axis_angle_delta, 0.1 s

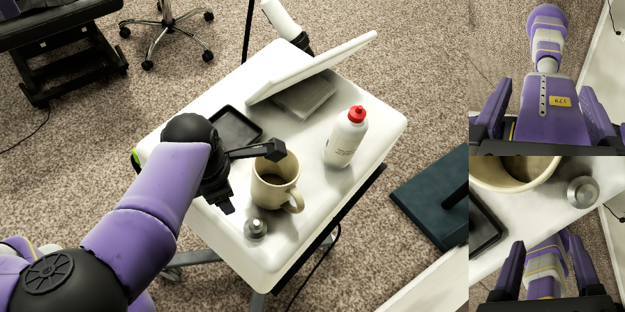R 423 -199 1099, 23 -6 -97, -26 -97 0, 44. L 275 37 1378, 0 0 -100, 0 -100 0, 68. Camera 276 -423 1646, 31 42 -85, 83 -55 3

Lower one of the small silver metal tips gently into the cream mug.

right position: 0.2 -0.5 0.0
left position: 0.0 0.0 0.0; rotation: -0.74 -0.67 0.00 0.1
